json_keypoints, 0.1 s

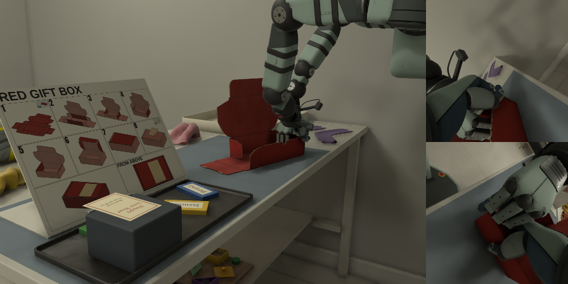R 455 -123 798, -1 -26 -97, 4 96 -26, 4, tips 14 31 103, 16 49 104, 3 47 104, -11 46 102. L 406 -104 824, 6 -31 -95, 6 95 -30, 0, tips 29 -55 86, 17 -35 53, 5 -33 53, -8 -32 49. Base. Camera -48 1101 1123, 54 -81 -23, -83 -56 1
{"right": {"points": [456.3, -91.7, 913.5, 454.3, -134.3, 800.7, 455.3, -111.2, 794.5], "thumb": [13.5, 31.4, 103.4], "index": [15.7, 48.6, 104.1], "middle": [3.3, 47.1, 103.9], "ring": [-10.8, 45.9, 102.4]}, "left": {"points": [398.5, -66.6, 938.1, 406.9, -94.1, 821.1, 405.7, -113.1, 827.2], "thumb": [28.9, -54.6, 85.7], "index": [17.5, -35.4, 53.4], "middle": [4.7, -33.0, 53.3], "ring": [-8.4, -31.9, 49.1]}, "base": [0.0, 0.0, 0.000]}

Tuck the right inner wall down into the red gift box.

{"right": {"points": [457.4, -90.7, 913.0, 455.3, -131.4, 799.7, 456.1, -112.1, 794.6], "thumb": [16.5, 63.4, 85.4], "index": [16.8, 29.3, 95.1], "middle": [3.8, 38.4, 99.5], "ring": [-10.8, 45.6, 102.4]}, "left": {"points": [399.6, -67.8, 924.5, 406.5, -91.9, 806.7, 405.4, -111.1, 812.3], "thumb": [28.4, -54.9, 86.2], "index": [17.5, -35.3, 53.4], "middle": [5.0, -32.8, 57.2], "ring": [-8.4, -32.0, 49.2]}, "base": [-0.1, 0.0, 0.000]}
